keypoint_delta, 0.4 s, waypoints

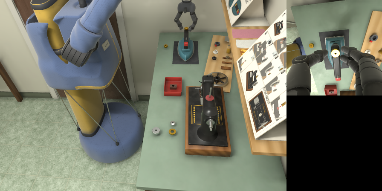R 202 866 1496, 0 100 0, 96 0 -28, 38, tips 0 -31 176, 15 30 178, -15 30 178. Base. Camera 1801, -7 70 71, 100 9 0

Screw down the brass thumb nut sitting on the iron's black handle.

R500500500519500494482500505t500510498i500491498m500492499 B500500500
